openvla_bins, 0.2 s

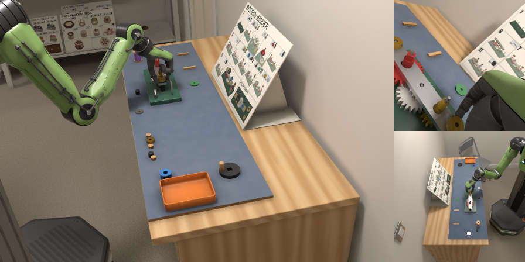R -122 -187 1569, 6 84 54, 82 -35 45, 16, tips 16 25 124, 16 67 126, 7 45 69, -10 41 62. Base. Camera 780, -6 -83 -55

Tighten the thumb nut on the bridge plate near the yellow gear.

128 128 128 128 128 128 27 119 132 128 137 124 128 128 128 128 128 128 128 128 128 128
